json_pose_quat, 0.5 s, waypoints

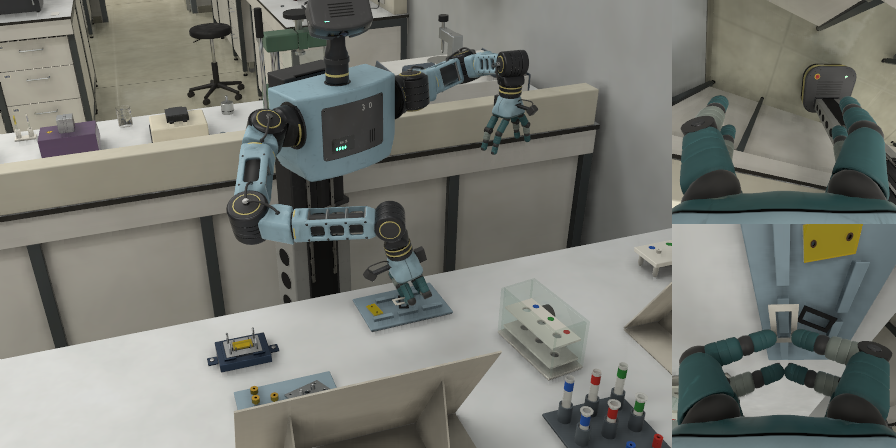R 507 -133 43, 9 25 -96, -95 32 0, 12, tips 19 -14 109, 19 14 109, -19 8 105, -19 -8 105. L 279 404 210, 0 0 -100, 0 -100 0, 112, tips 19 66 131, 19 -66 131, -19 -66 131, -19 66 131. Base. Camera 1520 -1048 988, -72 50 -48, 59 81 -4
{"right": {"position": [0.507, -0.133, 0.043], "rotation": [0.109, -0.577, 0.806, 0.076], "gripper": 0.012, "thumb": [0.019, -0.014, 0.109], "index": [0.019, 0.014, 0.109], "middle": [-0.019, 0.008, 0.105], "ring": [-0.019, -0.008, 0.105]}, "left": {"position": [0.279, 0.404, 0.210], "rotation": [0.000, 1.000, 0.000, -0.001], "gripper": 0.112, "thumb": [0.019, 0.066, 0.131], "index": [0.019, -0.066, 0.131], "middle": [-0.019, -0.066, 0.131], "ring": [-0.019, 0.066, 0.131]}, "base": [0.000, 0.000, 0.000]}

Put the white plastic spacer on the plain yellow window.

{"right": {"position": [0.450, -0.315, 0.074], "rotation": [0.107, -0.573, 0.809, 0.073], "gripper": 0.000, "thumb": [0.019, -0.010, 0.106], "index": [0.019, 0.006, 0.104], "ring": [-0.019, -0.007, 0.105]}, "left": {"position": [0.278, 0.403, 0.211], "rotation": [-0.001, 1.000, 0.000, -0.001]}}
